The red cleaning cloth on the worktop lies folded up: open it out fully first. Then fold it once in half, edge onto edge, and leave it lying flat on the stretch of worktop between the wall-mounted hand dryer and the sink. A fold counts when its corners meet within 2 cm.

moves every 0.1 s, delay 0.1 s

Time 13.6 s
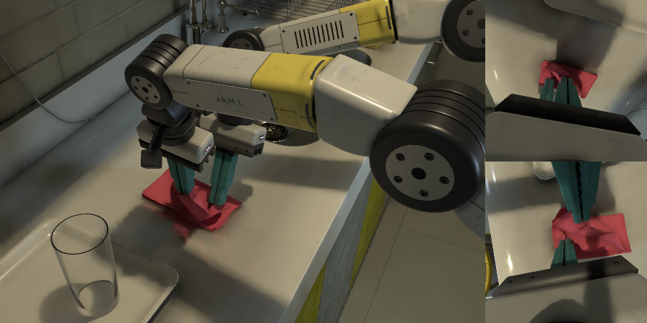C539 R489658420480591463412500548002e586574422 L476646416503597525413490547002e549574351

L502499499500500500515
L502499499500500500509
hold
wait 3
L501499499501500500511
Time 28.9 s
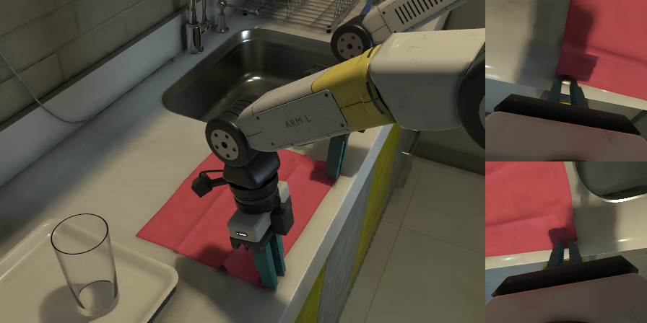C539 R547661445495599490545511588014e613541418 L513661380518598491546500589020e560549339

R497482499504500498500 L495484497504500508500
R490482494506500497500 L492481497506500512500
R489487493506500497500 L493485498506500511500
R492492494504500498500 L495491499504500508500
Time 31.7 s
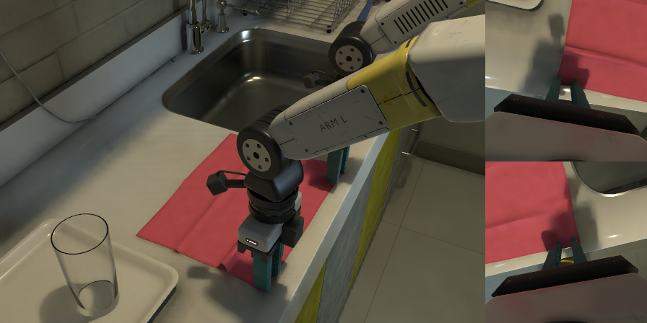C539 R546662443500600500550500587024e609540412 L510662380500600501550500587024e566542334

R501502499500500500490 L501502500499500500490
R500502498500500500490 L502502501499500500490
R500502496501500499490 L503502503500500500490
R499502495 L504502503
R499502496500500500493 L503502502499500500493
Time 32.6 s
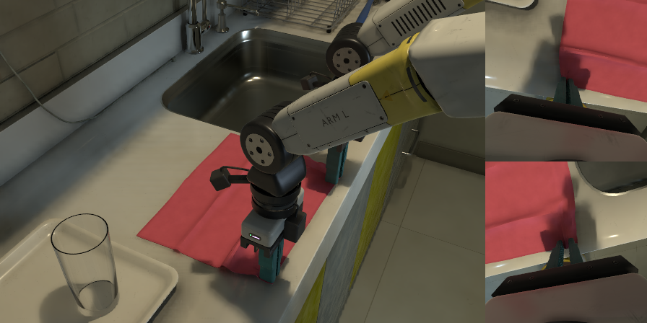C539 R545662441500600500550499587005e609540411 L511662382499600500550500587002e566542336

hold
hold
hold
R501501499500500500490
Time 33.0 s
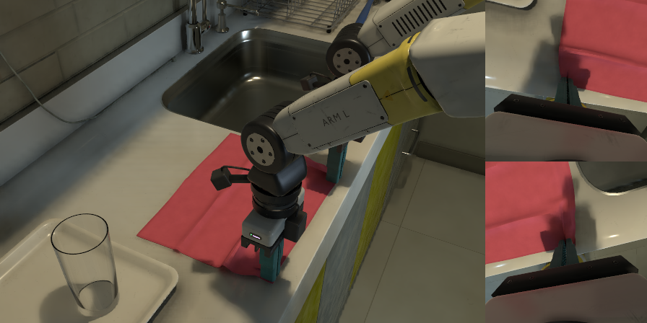C539 R545662441500600500550500587003e609540411 L511662382499600500550500587002e566542335

hold
hold
R500495500 L500496498
R498487500 L499488497
R496474499500499500500 L497475497499499500500
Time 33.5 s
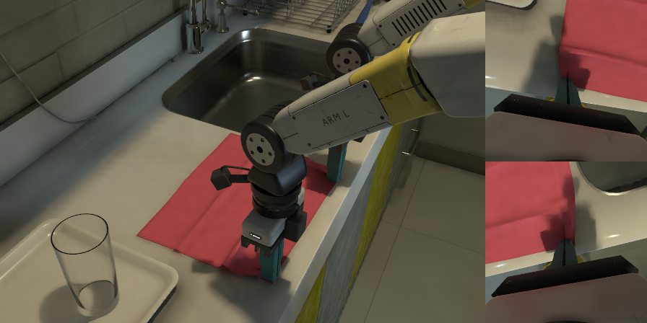C539 R545661441500600500550500587002e609539410 L511661382500600500550500587002e567541335

R493463499500498500500 L496464497499498500500
R492455499500498500500 L495456497500498500500
R491452500500498500500 L494452497500498499500
R491450501 L494450498
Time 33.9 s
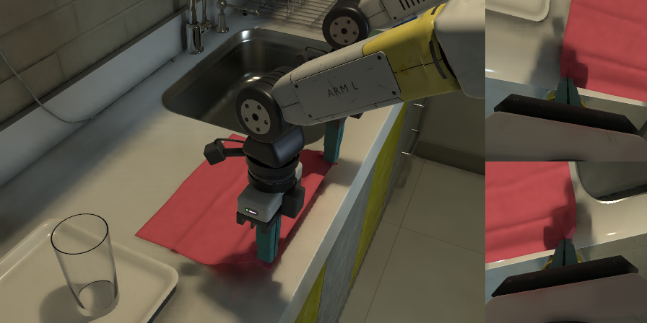C539 R541644441500600500548500588002e614535407 L509644381500600500548500588002e571536330

R491450501 L493450500499499500500
R492449502500499500500 L493450502
R493450503 L493450502
R493450504 L493450503
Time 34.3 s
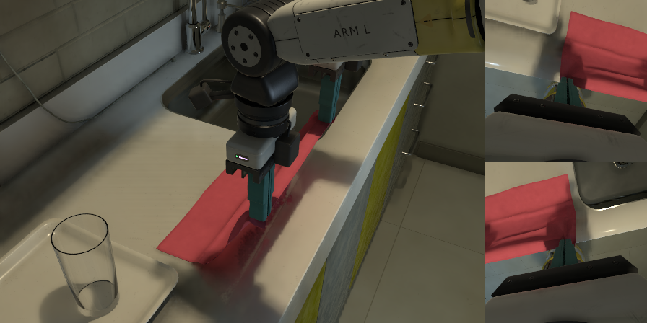C539 R537621442500600500546500589002e616533406 L506622381500600499547501588002e574534329

R492452504 L492453504
R488462506 L488462506
R484475508 L484474509
R478492512 L478492512
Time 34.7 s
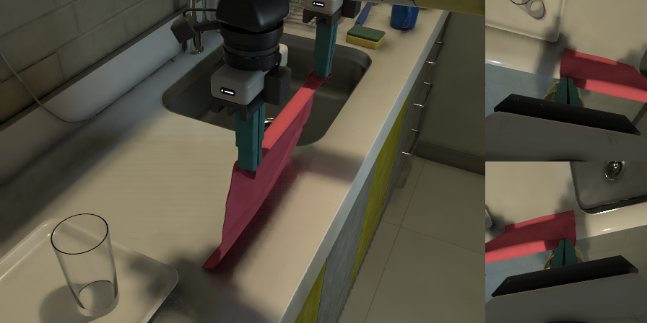C539 R532603444500600500546500589002e611536406 L501603384500600499547501588002e571537333

R473507515 L473507514501500501500
R470519516502500502500 L470520515502500503500
R470526516503500504500 L469527515502500504500
R470529516503500505500 L470530515503500506500
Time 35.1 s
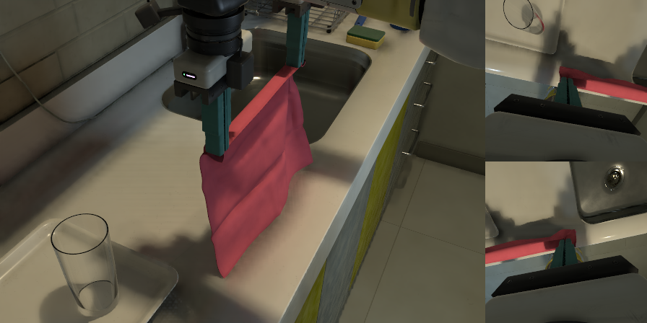C539 R520607451498600501546500589002e599548411 L488607390498600501547500588002e561549340

R470532516503500506500 L470532516503500507500
R471533516503500506500 L470532515504500507500
R471533516503500506500 L470533515504500507500
R472533515503500506500 L472533514503500507500
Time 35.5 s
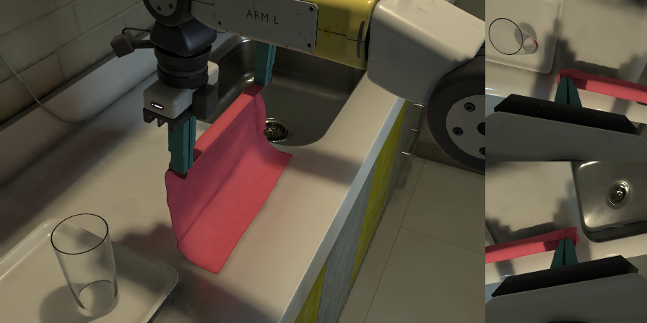C539 R506621458491599504546500589002e590560415 L474621398489599505547500588002e554559345

R475531513503500505500 L476531512503500506500
R486527507 L487526506501500502500
R500522501500500499500 L499522499499499498500
R515517494497500495500 L513517493497499494500
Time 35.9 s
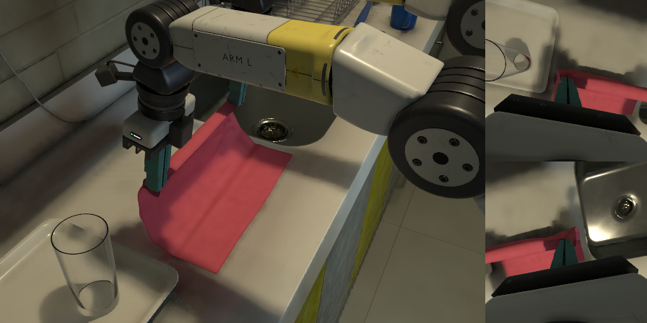C539 R497634462486599507546500589002e586569417 L466634402485599507547500588002e550568348

R524516488496500492500 L524515487495500491500
R528517485497500492500 L528517484495500491500
R528520485497500494500 L528520484496500493500
R525520488498501496500 L525521486498500496500
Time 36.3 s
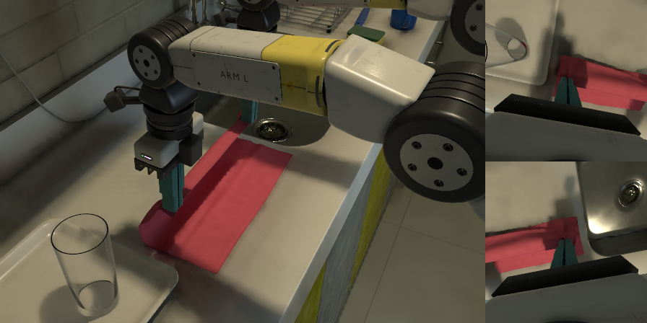C539 R507642457496600502546500589002e589563416 L475642397497600501546500589002e551565346

R521520490499501497500 L520519489499500498500
R515515492 L515515492
R510509495 L510510495499500499500
R505504498 L505503497
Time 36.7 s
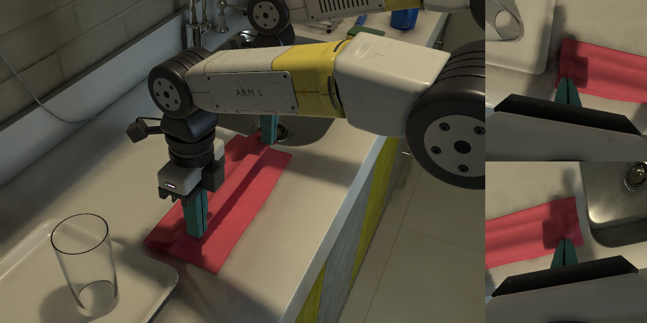C539 R514649454500600500547500588002e591559415 L483650393500600500546500589002e553560344

L502500498
hold
hold
R504502499502499499500 L504503499498499501500
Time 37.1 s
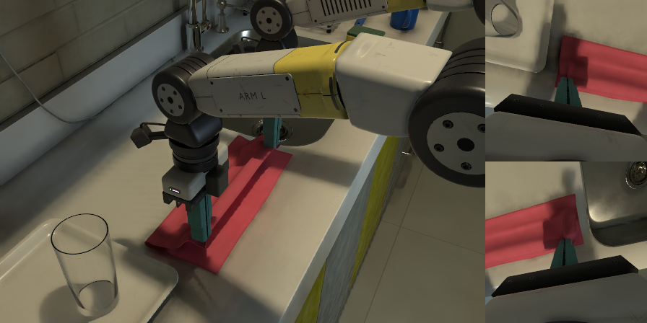C539 R515651453500600500547500588002e592558415 L484651393501600499546501589002e554560344

R507507500504498497500 L509507498496499503500
R510511500507498496500 L513511497493498504500
R512515499509497496500 L516514497491497505500
R509514498508498497500 L514514499493498504500
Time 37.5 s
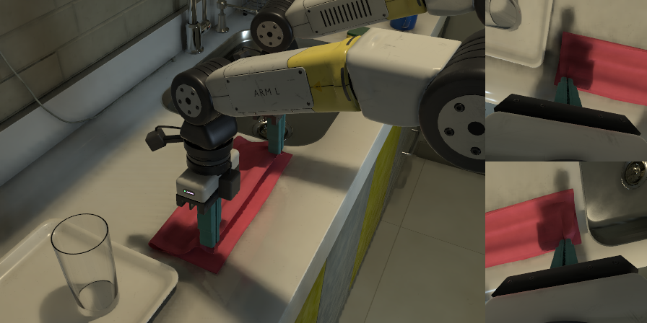C539 R519656453505599509543489590002e591557411 L489656392496599490543511589002e558558349

R505511496505499498500 L510511501496499503500
R503509495501499499500 L506509501499500501500
R501508495498500501500 L504508502502500499500
R501506498494500503500 L502506500506500497500
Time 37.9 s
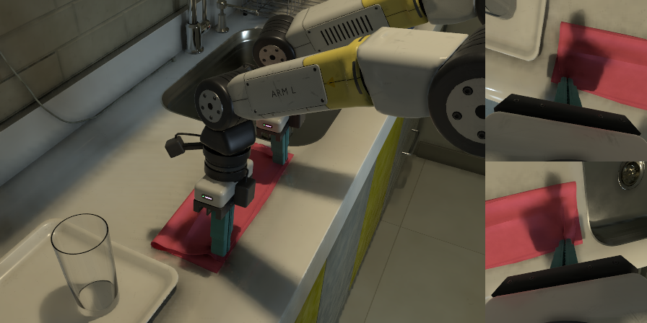C539 R520660452506599512542486590002e590557410 L491661393494599487542514589002e559558351

R502504501491500504500 L501504498509500496500
R502502502492500504500 L500502496509500496500
R501501501494500503500 L500502497507500497500
R501500500496500502500 L500502497
